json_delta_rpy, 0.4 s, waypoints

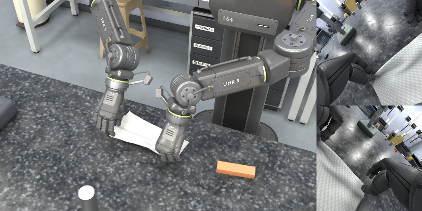R 609 -249 39, 0 0 -100, 100 -2 0, 26, tips 13 20 104, 17 59 105, 3 59 105, -11 60 102, -23 61 92. L 632 -81 25, -17 3 -98, -97 15 18, 0, tips 13 -32 105, 18 -42 106, 4 -41 106, -11 -38 103, -23 -40 92. Camera 1239 143 836, -66 -27 -70, -38 93 0

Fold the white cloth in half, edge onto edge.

{"right": {"position": {"x": 0.7, "y": 0.5, "z": -8.5}, "rotation": {"roll": 0.0, "pitch": -0.1, "yaw": -3.9}, "thumb": {"thumb_x": 0.1, "thumb_y": -0.4, "thumb_z": 0.0}, "index": {"index_x": 0.0, "index_y": 0.3, "index_z": 0.0}, "middle": {"middle_x": 0.0, "middle_y": -0.3, "middle_z": -0.4}, "ring": {"ring_x": 0.0, "ring_y": 0.1, "ring_z": 0.0}, "little": {"little_x": 0.1, "little_y": -0.2, "little_z": 0.0}}, "left": {"position": {"x": -0.3, "y": -0.2, "z": 0.0}, "rotation": {"roll": -0.1, "pitch": 0.2, "yaw": 0.3}, "thumb": {"thumb_x": 2.9, "thumb_y": -25.8, "thumb_z": -11.9}, "index": {"index_x": -1.5, "index_y": 15.6, "index_z": -7.1}, "middle": {"middle_x": 0.0, "middle_y": 7.6, "middle_z": -4.3}, "little": {"little_x": 0.1, "little_y": 0.0, "little_z": 0.0}}}
